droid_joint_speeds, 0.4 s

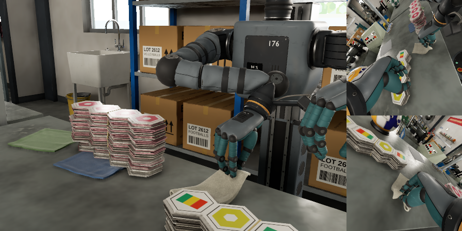R joints 79 -2 -99 112 41 -116 125, 365 62 60, 13 -4 -99, 95 -29 14, 3, tips 13 35 124, 21 53 126, 3 54 126, -13 48 121, -27 49 109. L joints 87 73 -73 94 116 -77 -44, 430 267 183, 0 -1 -100, -42 91 -1, 23, tips 15 -28 124, 21 -66 125, 4 -66 125, -13 -66 122, -28 -68 110. Torso joints 653. Camera 960 382 369, -74 -62 -27, -64 77 0

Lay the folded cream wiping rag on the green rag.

[0.10, 0.02, 0.06, 0.03, 0.10, 0.00, -0.02, 1.00, 0.000, 0.003, -0.002, -0.001, -0.007, -0.003, -0.001, -0.007, -0.001, 0.000, 0.000, 0.000, 0.000, 0.000, 0.000, 0.00, 0.00, 0.00, 0.00, 0.00, 0.00, 0.00, 0.76, 0.000, 0.000, 0.000, 0.000, 0.000, 0.000, 0.000, 0.000, 0.000, 0.000, 0.000, 0.000, 0.000, 0.000, 0.000, 0.000]
